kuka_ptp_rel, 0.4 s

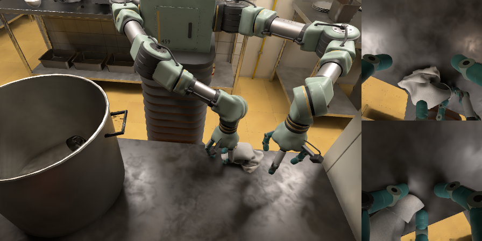R joints 88 -23 -116 60 -102 80 29, 435 206 15, 0 0 -100, -87 -50 0, 39, tips 0 -28 147, 24 14 147, -24 14 146. L joints 98 55 -106 92 -115 97 -23, 515 364 124, 0 0 -100, 87 -50 0, 85, tips 0 50 146, 44 -25 147, -43 -25 147. Torso joints 447. Camera 960 82 693, -72 -4 -70, -9 100 3

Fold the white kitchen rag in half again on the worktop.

R: PTP_REL {A1 -0.05, A2 -0.36, A3 0.02, A4 -0.69, A5 0.14, A6 0.19, A7 -0.41}
R: GRIP(30.0)
R: SET_thumb({thumb_x 0.0, thumb_y 4.7, thumb_z -0.1})
R: SET_index({index_x -4.2, index_y -2.2, index_z -0.4})
R: SET_middle({middle_x 4.8, middle_y -1.7, middle_z -0.2})
L: GRIP(84.3)
